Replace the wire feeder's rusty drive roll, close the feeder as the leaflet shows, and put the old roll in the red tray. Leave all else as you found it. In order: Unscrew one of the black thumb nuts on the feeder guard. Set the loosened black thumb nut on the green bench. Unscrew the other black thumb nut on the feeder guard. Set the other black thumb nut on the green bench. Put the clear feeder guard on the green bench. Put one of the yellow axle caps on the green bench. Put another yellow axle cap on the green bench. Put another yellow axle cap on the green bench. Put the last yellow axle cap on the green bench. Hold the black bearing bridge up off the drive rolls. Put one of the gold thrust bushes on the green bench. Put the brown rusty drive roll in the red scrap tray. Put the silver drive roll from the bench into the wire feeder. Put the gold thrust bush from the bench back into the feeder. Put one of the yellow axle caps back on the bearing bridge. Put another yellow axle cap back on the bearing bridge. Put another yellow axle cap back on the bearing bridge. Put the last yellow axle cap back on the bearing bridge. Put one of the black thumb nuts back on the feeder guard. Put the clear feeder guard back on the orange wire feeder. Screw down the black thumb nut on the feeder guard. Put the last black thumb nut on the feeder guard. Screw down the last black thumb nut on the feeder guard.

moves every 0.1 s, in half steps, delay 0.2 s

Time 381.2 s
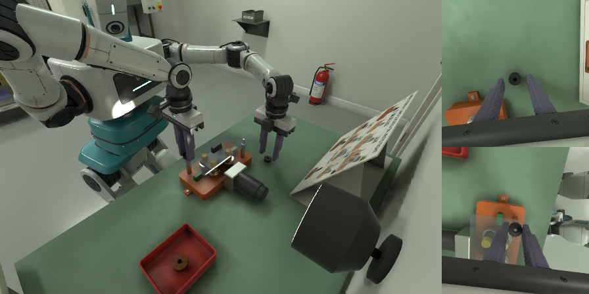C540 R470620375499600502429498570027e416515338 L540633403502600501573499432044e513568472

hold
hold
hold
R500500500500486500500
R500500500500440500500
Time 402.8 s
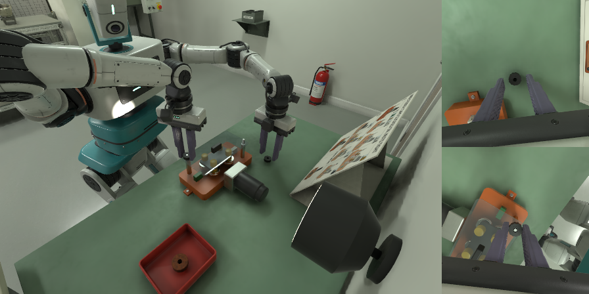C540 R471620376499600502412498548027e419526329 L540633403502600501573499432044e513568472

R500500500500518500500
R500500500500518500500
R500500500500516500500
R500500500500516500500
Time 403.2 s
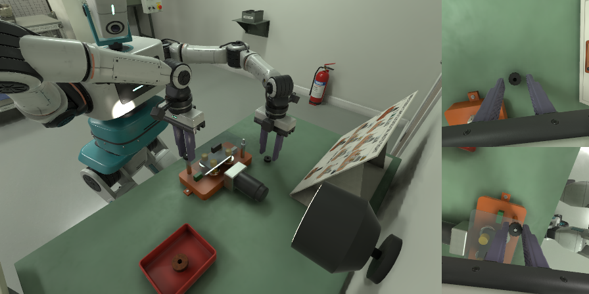C540 R471620375500600502423498563027e418521333 L539633403502600501573499432044e513568472

R500500500500510500500
hold
hold
R500500500500500500515
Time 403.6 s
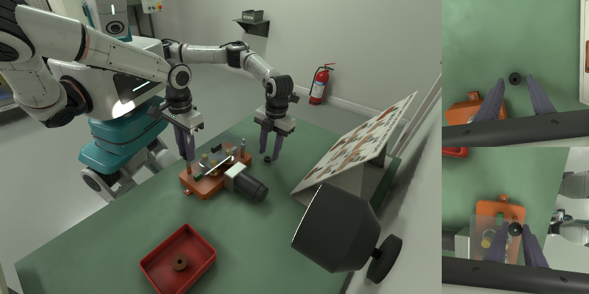C540 R470620375500600503429498570027e416516338 L540633403502600501573499432044e513568472

hold
hold
hold
hold
hold
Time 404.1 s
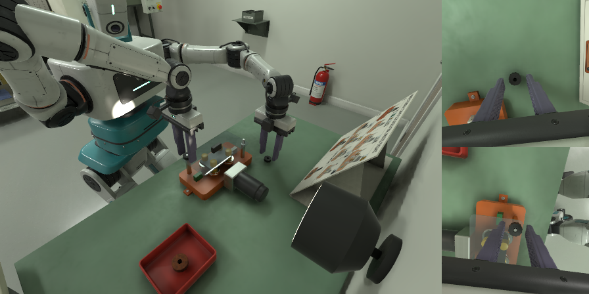C540 R470620375500600503429498570042e416516338 L540633404502600501573499432044e513568472

hold
R500500500500474500500
R500500500500426500500
R500500500500394500500
R500500498500384500500
R500500500500384500500
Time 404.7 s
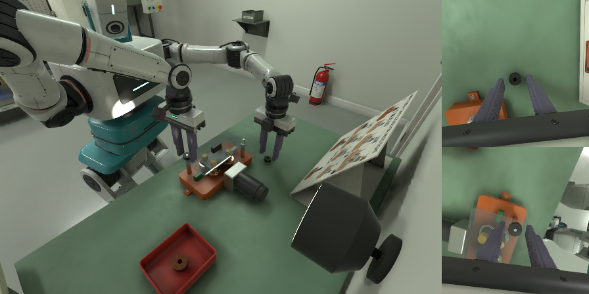C540 R472620376499600502408498539042e418520334 L540633404502600501573499432044e513568472

R500500500500384500500
R500500500500384500500
R500500500502384500500
R500502500502384500500
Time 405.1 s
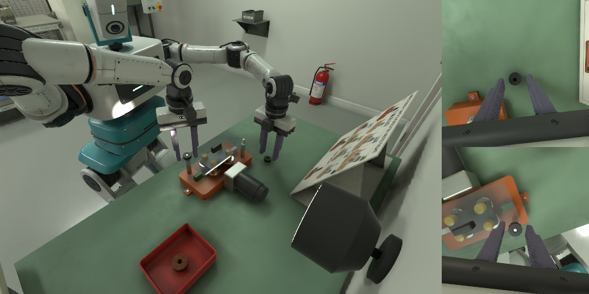C540 R474620379497600501412498452042e420529327 L540633404502600501573499432044e513568472

R500502500500384498500
R500500500500384498500
R500500500500384500500
R500500500500384500500
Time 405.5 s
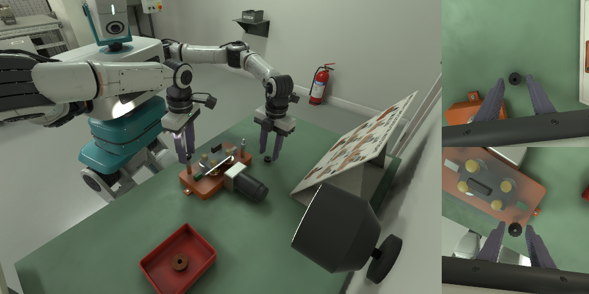C540 R473620382498600499482499402042e422536323 L540633404502600501573499432044e513568472

R500500500500384500500
R498500500500410500500
R500502500500458500500
hold
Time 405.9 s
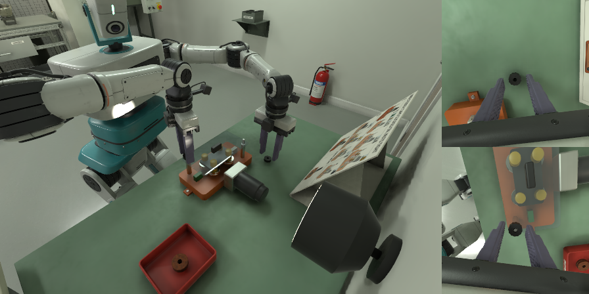C540 R469620384500600498564498423042e424543321 L540633404502600501573499432044e513568472

R500500500
hold
hold
R500500500500500500497
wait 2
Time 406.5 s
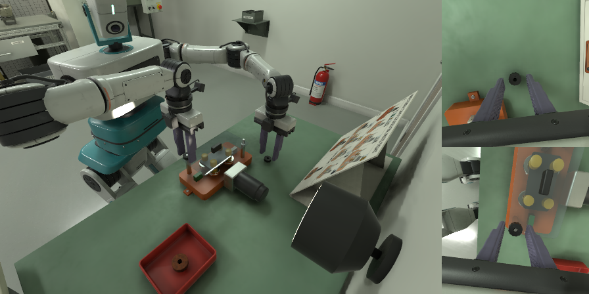C540 R469620383500600498571498430042e424543321 L540633404502600501573499432044e513568472

hold
R500500500500500500497
hold
R500500500500500500497
hold
